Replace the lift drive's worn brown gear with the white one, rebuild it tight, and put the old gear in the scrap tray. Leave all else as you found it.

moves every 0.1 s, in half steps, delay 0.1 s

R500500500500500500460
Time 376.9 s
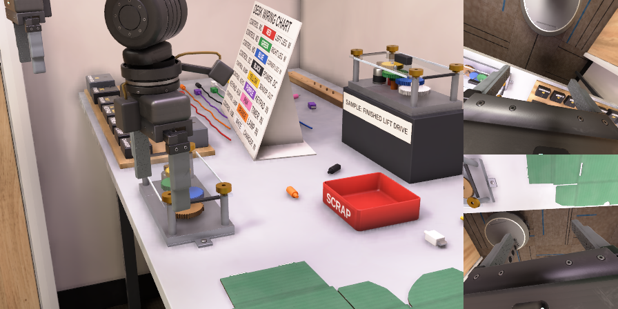C520 R480575431500600500550500414110e438480392 L408556533500600500450500586110e392477593

R506492504502500496460
R515480507503502492460
R527464510507502485460
R539450511510504479466
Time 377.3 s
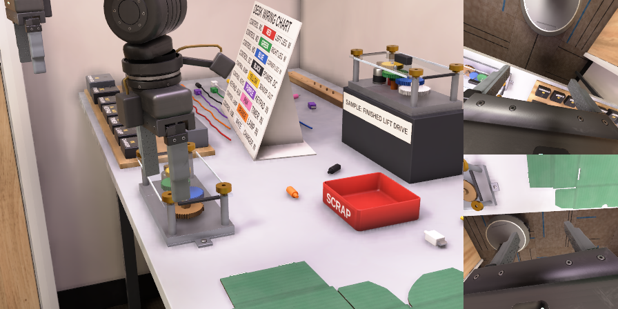C520 R483571432505600502549499413070e436479391 L408556533500600500450500586110e392477593

R545442513514504477500
R547442514514504475500
R547442514514504475500
R547440514512504475500
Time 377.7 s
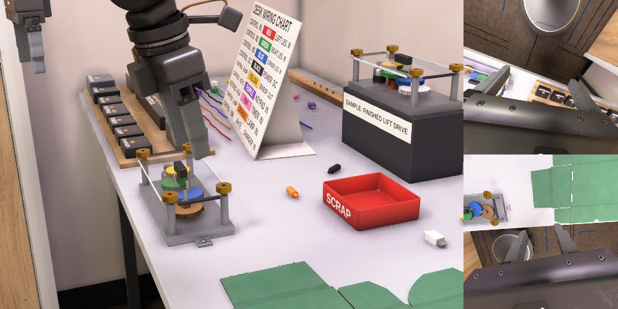C520 R491561434520597511547500412050e432479387 L408556533500600500450500586110e392477593

R547436514512504475500
R545436517512504475500
R545438517514504473500
R545438515514504473500
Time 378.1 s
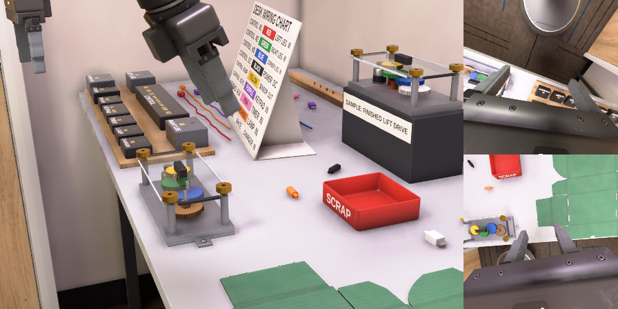C520 R501548437538591518545500410050e428479385 L408556533500600500450500586110e392477593

R541446511512504477500
R531458510509502483500
R521474506505502490500
R508488503
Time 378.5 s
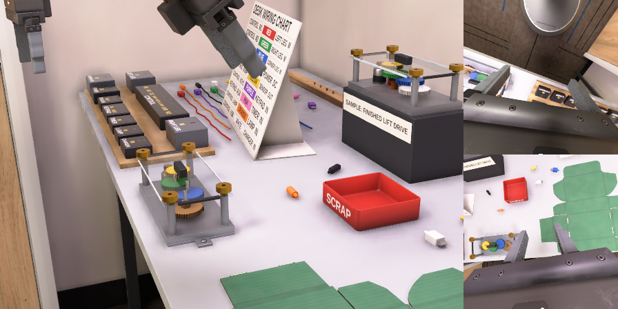C520 R509538439551583524543500410050e426480383 L408556533500600500450500586110e392477593

hold
hold
L503494512498494498460e485488513
L510490527496486494460e468474527
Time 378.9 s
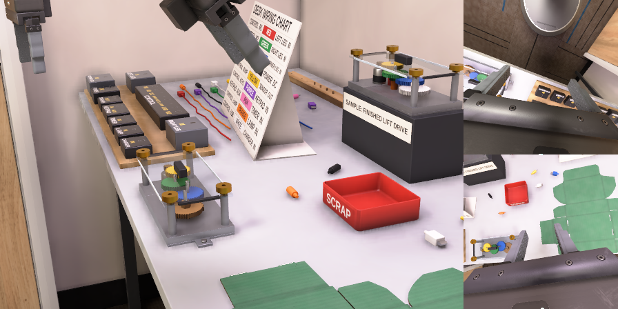C520 R509537439552582524542500409050e426480382 L408556533500600500449500586110e392477593

L515486543493480490460e451466542
L520482555491474487460e448474554
L523480560491470487460
L525478562491470487465
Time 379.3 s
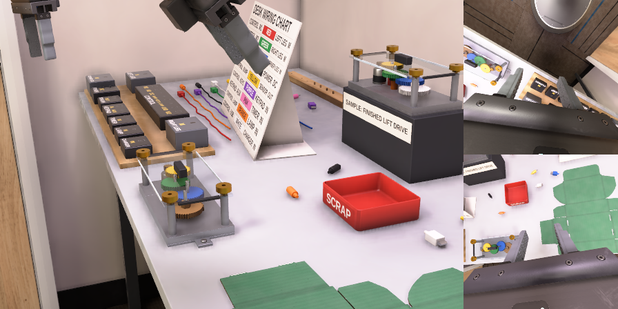C520 R509537440552582524542500409050e426480382 L412553543508600496437508577058e384471601

L527478562491470487500
L525476562491470487500
L523476560491470487500
L525476560493470487500
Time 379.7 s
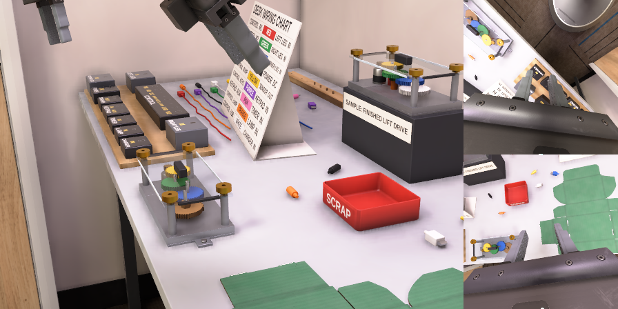C520 R509537440552582524542500409050e426480382 L417548555518598492423519561030e375472614

L527478560493470487500
L527478560491470487500
L523478562491468487500
L521478563491468487500e455504536
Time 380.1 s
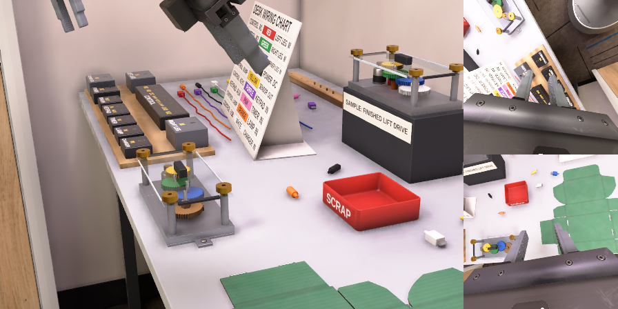C520 R509537440552582524542500409050e426480382 L423543569530595491413532539030e365475626

L523478564493470485500e448492528
L523476564493470485500e448492524
L523476564491470487500e458500525
L523476562491470487500
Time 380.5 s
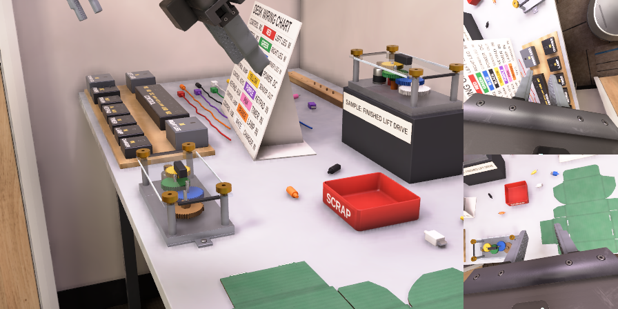C520 R509537439552582524542500409050e426480382 L428538583542591493411542517030e355474631

L525476564491470487500
L523478562493470487500
L523476562491470487500
L523474562491470485500
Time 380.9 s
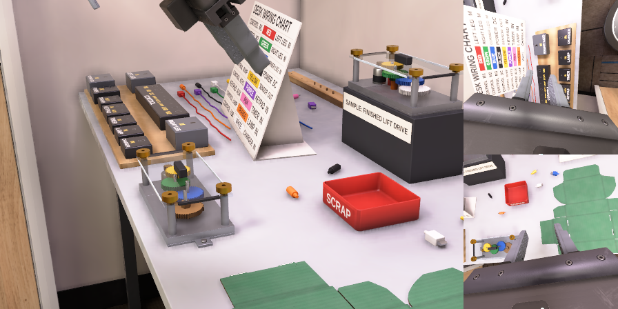C520 R509537440552582524542500409050e426480382 L433533596551586497414551495030e350477636

L523474566491470487500
L523476566493470487500
L523476564493470487500
L523476564491470487500
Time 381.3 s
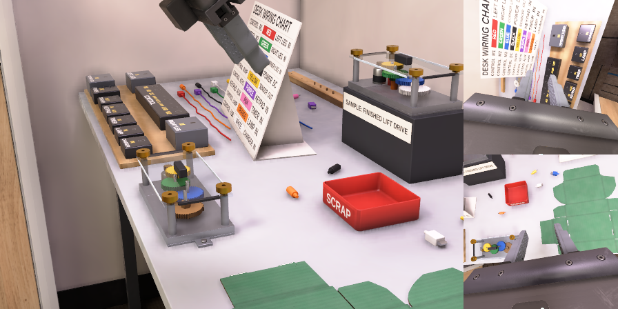C520 R509537440552582524542500409050e426480382 L437529608558581503421557477030e347479639

L523476564491470487500
L521478567493470485500
L521480565493470485500
L521478565491468487500e494502502
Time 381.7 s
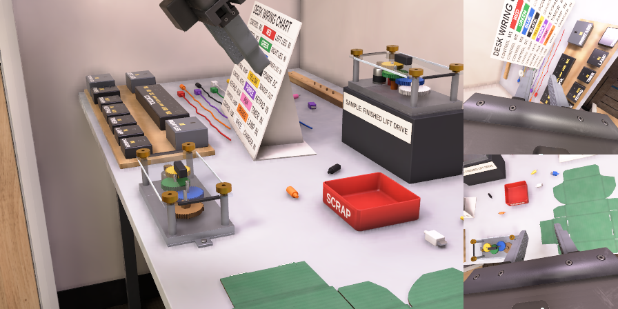C520 R509537440552582524542500409050e426480382 L442524621564576511434562457030e344481641

L521476563491468487500e498498498
L523474562493470487500
L521474565493470487500
L521476567491470487500
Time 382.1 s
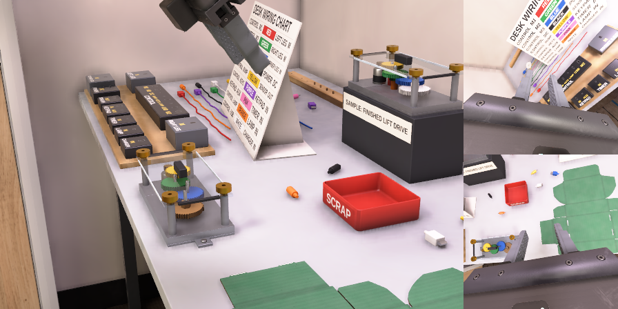C520 R509537439552582524542500409050e426480382 L446519634568571521451564441030e344482641

L521478569491470485500
L521478567493470487500
L514482553495476488500
L509486537495482492500
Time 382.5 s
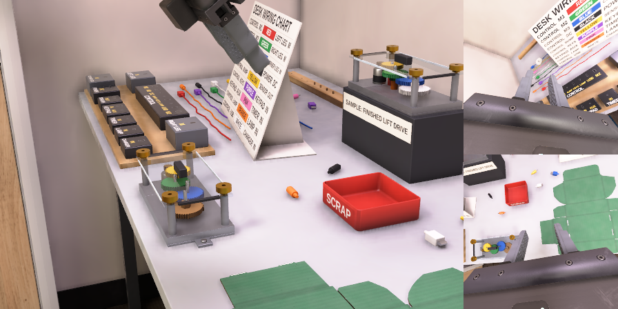C520 R509537440552582524542500409050e426480382 L451515648568566531471563428030e346482641

L504492522498490494500
L501496508500496498500
hold
hold
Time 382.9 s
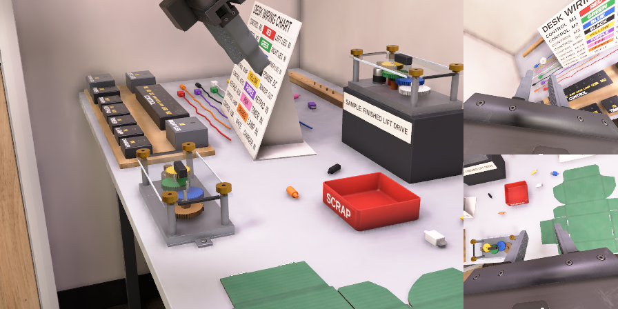C520 R509537440552582524542500409050e426480382 L452513652568564534478563426030e346483641

hold
B503500500
L500500500 B513500500
B526500500
B539500499
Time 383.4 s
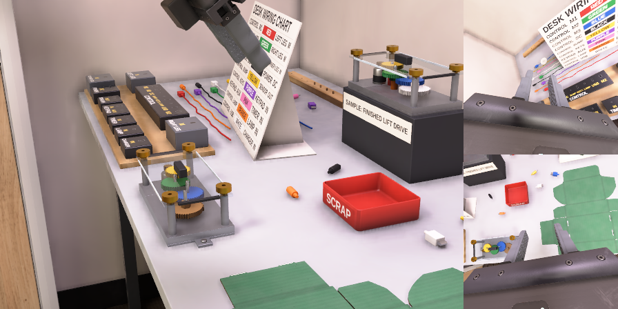C520 R510537440552582524542500409050e428480384 L452513652569564534478563426030e349482642

B549500499
B558500499
B561500500
B561500499
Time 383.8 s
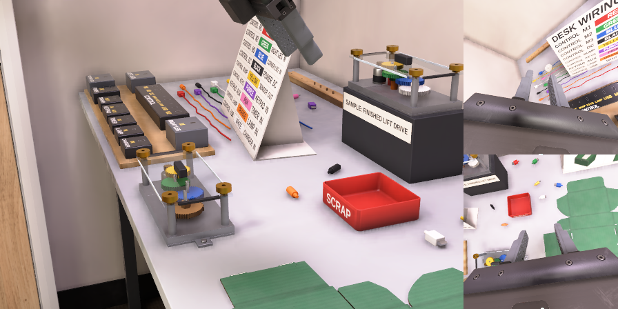C520 R529537450552582524542500409050e445480394 L471513663569564534477563426030e366483652

B558500499
B552500499
B544500500
B532500500
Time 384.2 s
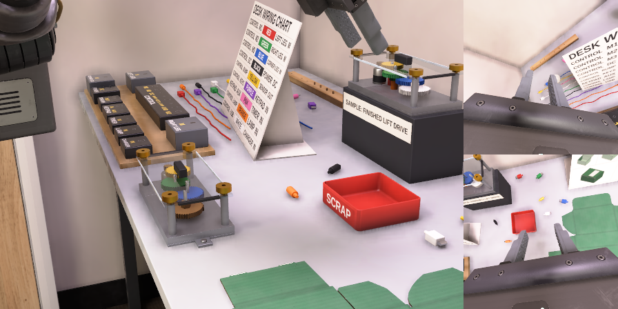C520 R550538463552582524542500409050e466480406 L494514676568565534477563426030e388483665

B518500500
hold
hold
hold
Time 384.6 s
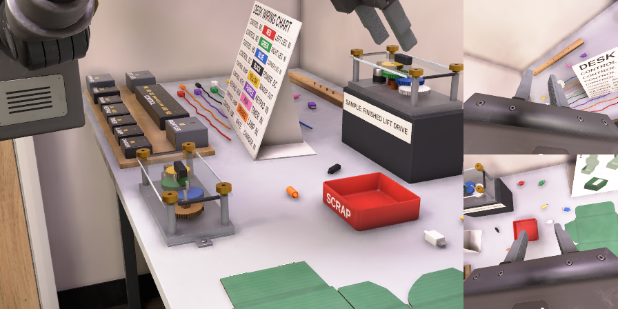C520 R559538468551582524542500409050e475480411 L502514680568565534477563426030e396483669

hold
hold
hold
hold
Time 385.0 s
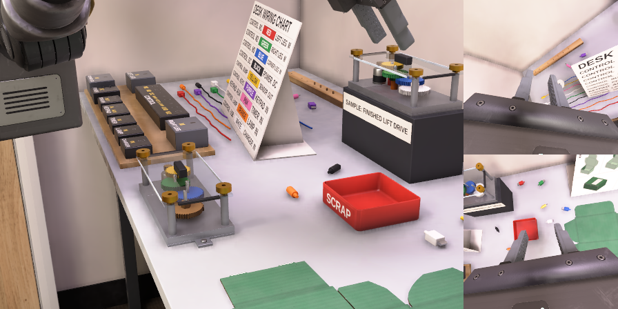C520 R558537467552582524542500409050e474480410 L501514680569564534477563426030e396483669

hold
B500500497
B500500487
B500500473
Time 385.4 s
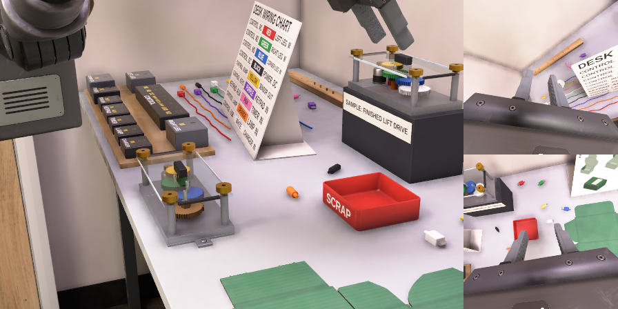C520 R558537467552582524542500409050e474480410 L501513679569564534477563426030e396483669

R500500496 L502500496 B500500458
L502498494 B500500446
R498502494 L504498494 B500500437
B500500431
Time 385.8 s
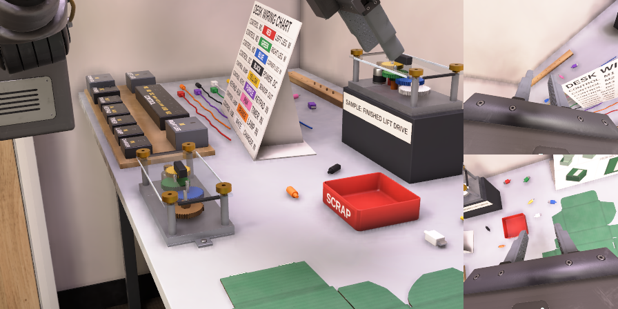C520 R548537443555582516528500404050e453481397 L522513662573564524467563430030e420483665

R498498498 B500500427
B500500428
B500500433
R500500500 B500500441
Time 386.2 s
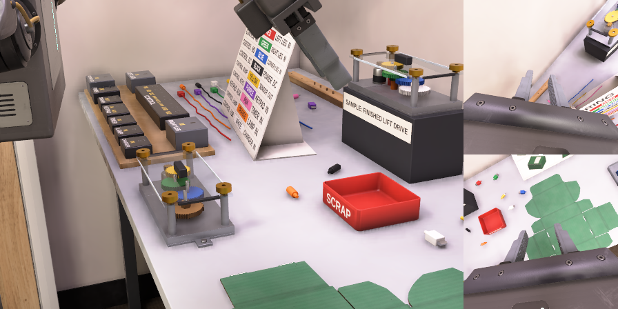C520 R529537414557582506510500400050e431481388 L545514634576565510454563437030e442482658

R500500502 B500500452
L498500504 B500500464
R502498506 B500500479
L498500504
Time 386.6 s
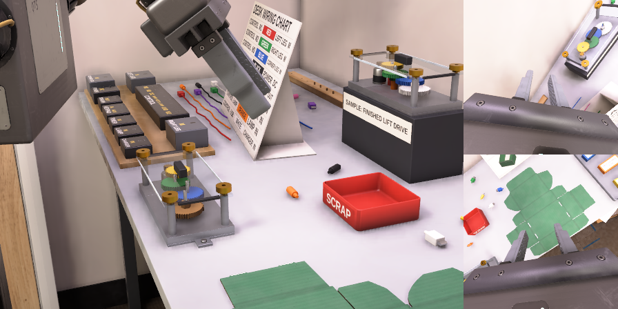C520 R509538393557582497494500400050e408481382 L560513607576564498445563445030e463482647

R502498504 L498500506
hold
hold
hold
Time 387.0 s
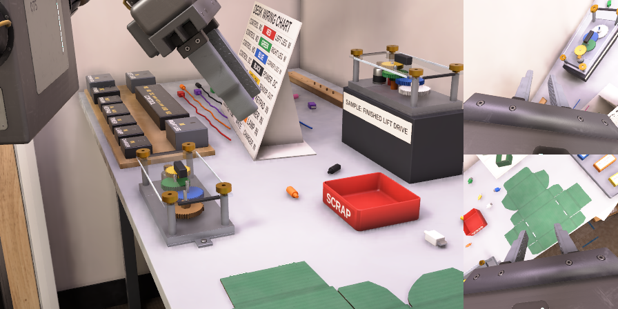C520 R509537393557582496494500400050e408480382 L560513607576564497445563446030e463483647

L491500517500496502520
L481502538500490504500
L469504563500484504500
L462508577500482506500e460484525
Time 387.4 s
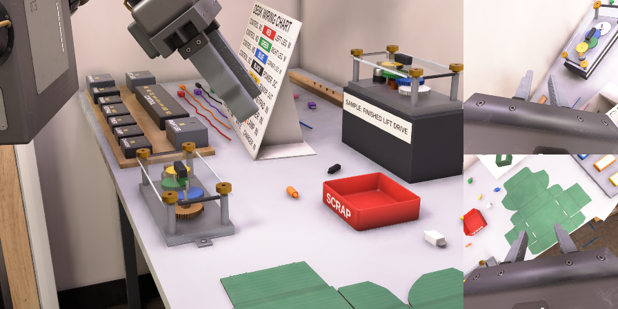C520 R509537392557582497494500400050e408480383 L558513610576565500446563444031e461482649

L457508588501478508500e448472524
L453508588501478508500e450476524
L453508588503478508500e452482524
L455512588503478508500e458490521
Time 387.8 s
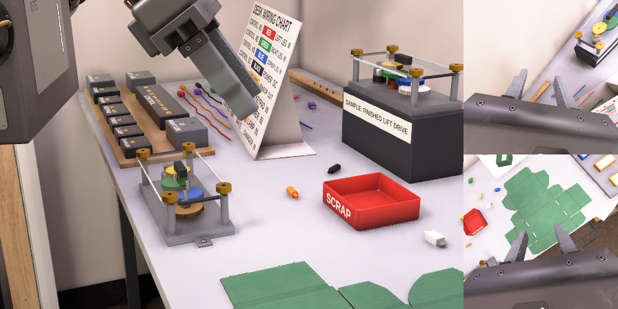C520 R509537393557582497494500400050e408480383 L550515627572569511452560437050e452479654

L455510592501478508500e464498523
L455510592501478508500e466498523
L455508590501478508500e465492517
L457506588501478508500e469496514
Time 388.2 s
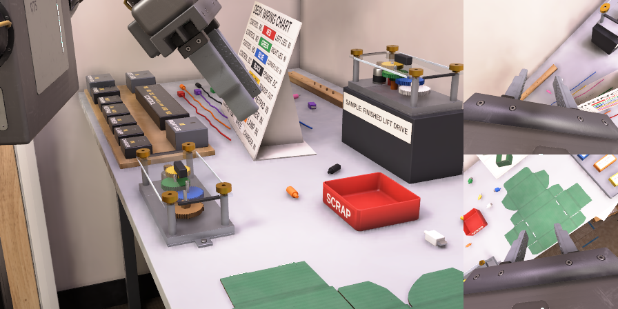C520 R509537393557582497494500400050e408480383 L540517646566572522459559430050e443478660

L457506588503476508500e473504516
L457508588503478508500e477508518
L453510592503478508500
L453508590501478508500
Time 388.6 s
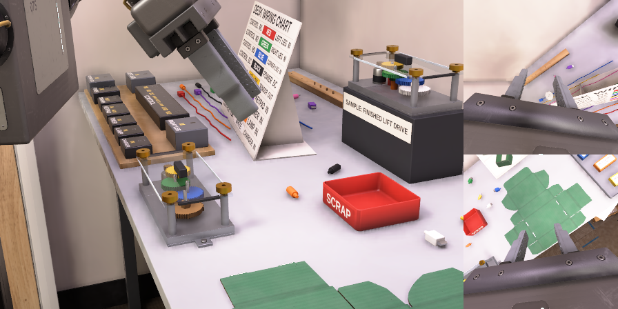C520 R509537393557582497494500400050e408480383 L531519664557575532467557425050e437478663

L453508590501476508500e479502512
L455508588501478508500e479496508
L458520582499480508500e483502509
L466538573495480508500e491514513
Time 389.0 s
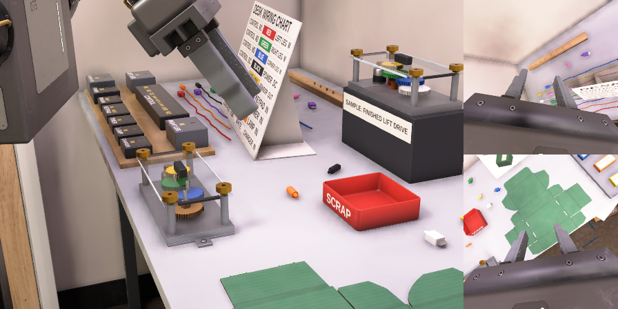C520 R509537393557582497494500400050e408480382 L521521685546579541477555420050e431480667

L473556564491482509500
L479568562485484509500
L478576558483486509500
L478576556485486509500
